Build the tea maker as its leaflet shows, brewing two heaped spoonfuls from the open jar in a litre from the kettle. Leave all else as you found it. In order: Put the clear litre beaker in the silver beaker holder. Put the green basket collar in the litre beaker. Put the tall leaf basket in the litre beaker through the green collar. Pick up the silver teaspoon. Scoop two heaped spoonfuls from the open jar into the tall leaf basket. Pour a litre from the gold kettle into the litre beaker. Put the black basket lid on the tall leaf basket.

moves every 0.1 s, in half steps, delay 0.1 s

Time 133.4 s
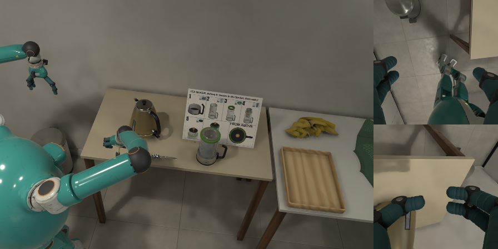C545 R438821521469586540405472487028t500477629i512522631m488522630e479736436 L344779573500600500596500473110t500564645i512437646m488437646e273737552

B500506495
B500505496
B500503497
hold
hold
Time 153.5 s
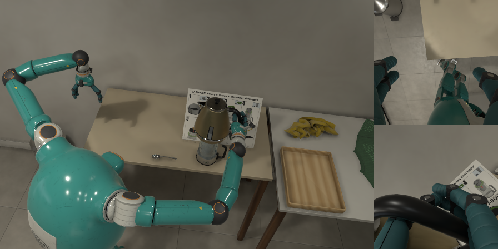C545 R590768536515502599572568488000t500504641i512503644m488509644e553774408 L403779562500600500598500479110t500564645i512437646m488437646e332737538

B524462507
B523463507
B522464507
B521465507
B520466506
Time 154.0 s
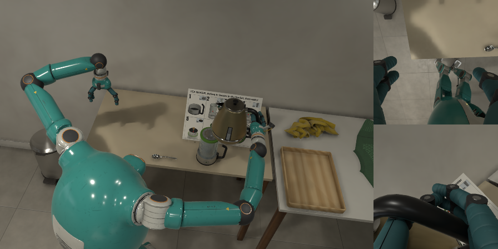C545 R611768538512502599572568490000t500504641i512503644m488509644e577774409 L424779558500600500598500482110t500564645i512437646m488437646e353737532

B519468506
B518471506
B516473505
B515475504
B514478504
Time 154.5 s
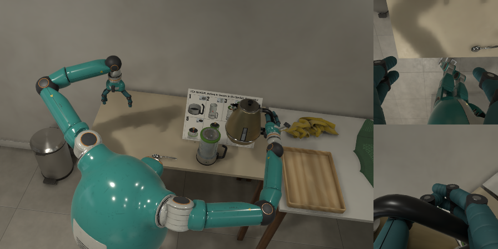C545 R627768540510502599572568491000t500504641i512503644m488509644e597774410 L440779556500600500599500484110t500564645i512437646m488437646e370737528

B512481504
B510483503
B508486502
B506489502
B504493502
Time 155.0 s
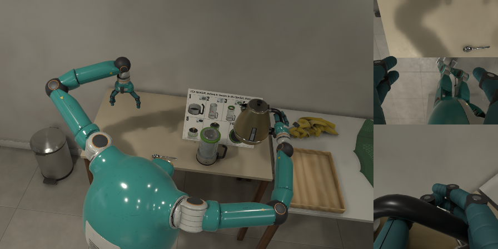C545 R637768540509502600573568492000t500504641i512503644m488509644e609774411 L449779554500600500599500485110t500564645i512437646m488437646e381737526

B503496501
hold
hold
hold
hold
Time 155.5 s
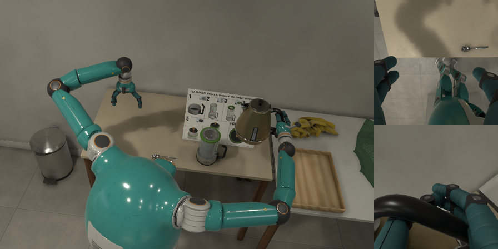C545 R638768541509502600573568492000t500504641i512503644m488509644e612774411 L451779554500600500599500486110t500564645i512437646m488437646e383737526

hold
hold
hold
hold
hold
